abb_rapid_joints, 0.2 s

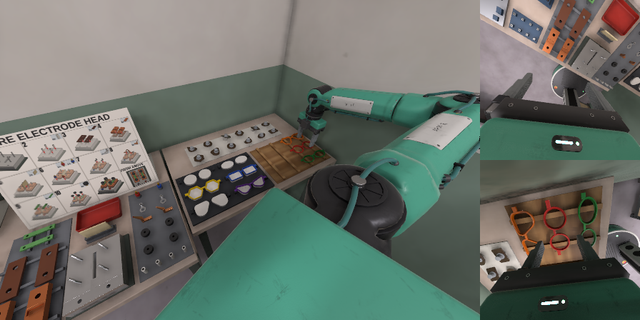R joints 81 110 -96 95 -88 76 -86, 292 -747 66, 0 0 -100, -94 34 1, 68. L joints 85 51 -59 118 101 -115 68, 478 248 291, 0 0 -100, 0 -100 0, 110. Torso joints 614. Base. Head -49 45. Camera 106 -63 583, 46 -53 -71, -76 -65 0
T_ROB_R: MoveAbsJ [81.3,110.4,-95.8,95.3,-88.1,75.9,-85.5], vmax, fine, tool0;
T_ROB_R: g_MoveTo 67.8;
T_ROB_L: MoveAbsJ [85.4,51.3,-59.3,117.9,100.7,-115.2,68.3], vmax, fine, tool0;
T_ROB_L: g_MoveTo 110.0;
Set_torso [614.2];
Set_base [0.0,0.0,0.0];
Set_head [-49.4,45.4];

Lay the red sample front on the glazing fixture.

T_ROB_R: MoveAbsJ [80.7,110.0,-96.8,90.2,-87.1,75.0,-89.8], vmax, fine, tool0;
T_ROB_L: MoveAbsJ [85.7,51.2,-59.2,117.6,101.0,-115.4,68.3], vmax, fine, tool0;
Set_torso [611.0];
Set_base [0.1,-0.1,0.0];
